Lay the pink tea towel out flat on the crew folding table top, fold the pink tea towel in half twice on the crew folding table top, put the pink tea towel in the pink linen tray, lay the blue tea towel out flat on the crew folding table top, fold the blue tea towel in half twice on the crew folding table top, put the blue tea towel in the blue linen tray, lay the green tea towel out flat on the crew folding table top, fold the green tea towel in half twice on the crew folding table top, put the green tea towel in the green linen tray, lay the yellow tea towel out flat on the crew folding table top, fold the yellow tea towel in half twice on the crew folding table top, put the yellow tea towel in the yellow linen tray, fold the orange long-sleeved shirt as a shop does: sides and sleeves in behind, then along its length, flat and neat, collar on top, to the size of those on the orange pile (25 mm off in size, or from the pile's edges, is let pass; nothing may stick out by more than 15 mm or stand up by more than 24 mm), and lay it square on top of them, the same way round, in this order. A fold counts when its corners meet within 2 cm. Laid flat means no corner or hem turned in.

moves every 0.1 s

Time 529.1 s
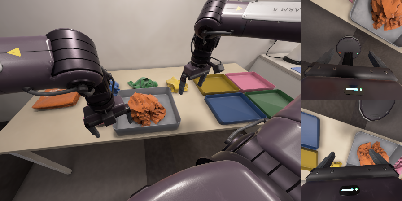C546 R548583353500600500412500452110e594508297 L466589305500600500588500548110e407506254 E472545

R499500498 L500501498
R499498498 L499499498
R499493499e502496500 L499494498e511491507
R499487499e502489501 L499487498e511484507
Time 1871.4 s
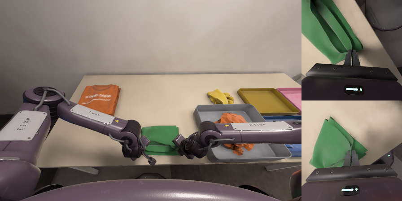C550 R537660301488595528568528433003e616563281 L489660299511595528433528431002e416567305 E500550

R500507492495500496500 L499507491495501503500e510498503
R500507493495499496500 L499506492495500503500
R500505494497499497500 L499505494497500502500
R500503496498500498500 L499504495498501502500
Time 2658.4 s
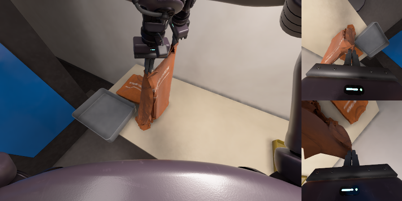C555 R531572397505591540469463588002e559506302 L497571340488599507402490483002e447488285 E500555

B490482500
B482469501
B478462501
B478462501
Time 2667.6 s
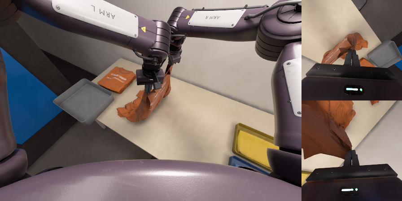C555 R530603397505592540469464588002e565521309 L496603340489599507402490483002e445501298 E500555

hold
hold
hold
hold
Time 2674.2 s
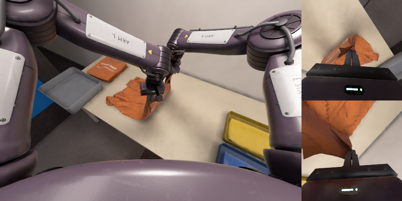C555 R533620396505592540470463588002e567528312 L498620339488599507402490483002e450510304 E500555

R499501500
hold
hold
hold
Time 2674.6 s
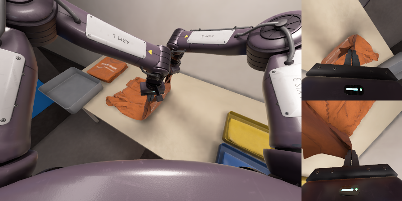C555 R533620396505592540470463588002e567529312 L498620339488599507402490483002e450510304 E500555

L498502500
B497495499
B489483499
B481470499
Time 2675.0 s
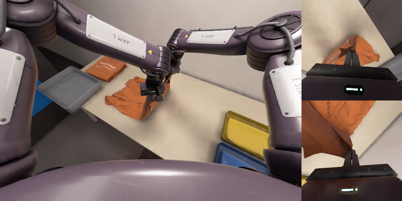C555 R533621396505592539469464588002e568529311 L499621339489599507402490483002e451510304 E500555

B475461498
B474460497
B477465497
B484476498
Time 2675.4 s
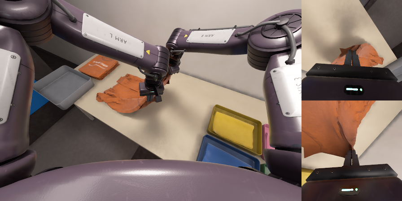C555 R529620395504592540470463588002e560528312 L495620338487599508402489483002e441509304 E500555

B493490500
hold
hold
hold
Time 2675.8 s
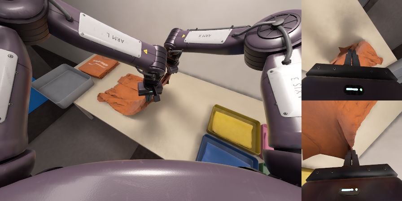C555 R530621395505592540469464588002e565528310 L496620338489599507402490483002e447509302 E500555

hold
hold
hold
hold
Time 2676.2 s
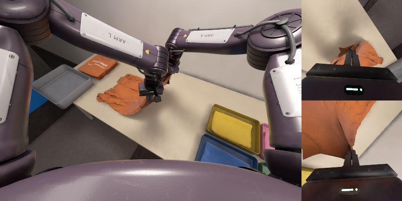C555 R530620395504592540470463588002e564528310 L496620338488599507402489483002e445509303 E500555

hold
hold
L500500498
R501501498 L501501498
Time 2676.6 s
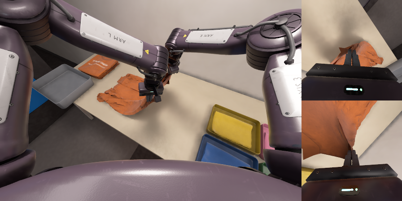C555 R530620395505592540470463588002e564528310 L496620338488599507402490483002e446509302 E500555

R500506499e505508500 L499506498e510509501
R498514499e505516500 L498514498e509517501
R498521499e505522500 L497522499e510523501
R498525499e505525500 L498526499e511526502
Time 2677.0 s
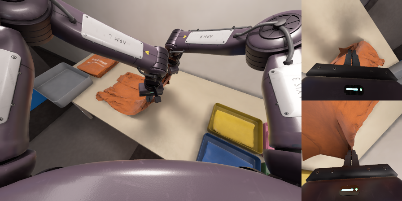C555 R530621395505592540470463588002e564528310 L496621338488599507402490483002e446510303 E500555

R499524499e505525500 L499525498e510526502
R499521499e505523500 L499522498e510524501
R499518499e505521500 L498519499e509522500
R499519499e505521500 L498519499e509522500
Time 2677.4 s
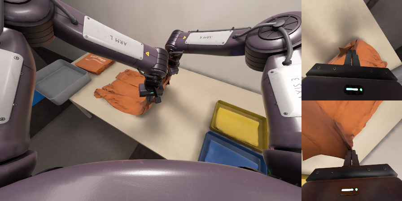C555 R530622395505592540470463588002e564528310 L496622338488599507402490483002e446509303 E500555

R499518499e505521500 L498518499e509522500
R499513499e505519499 L498514498e508519498
R499506499
R499501499
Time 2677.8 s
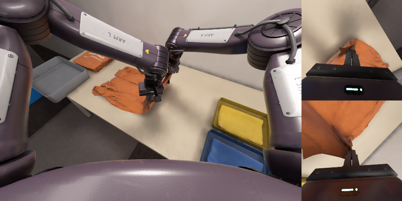C555 R530620395505592540470463588002e565528310 L496620338488599507402490483002e446509302 E500555

hold
hold
hold
hold
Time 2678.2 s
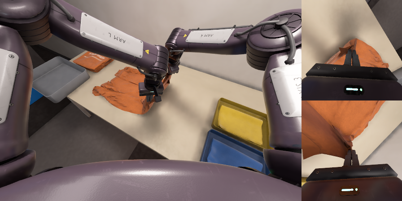C555 R530620395505592540470463588002e564528310 L496620338488599507402490483002e446509302 E500555

B499497500
B493488500
B486474500
B480463500
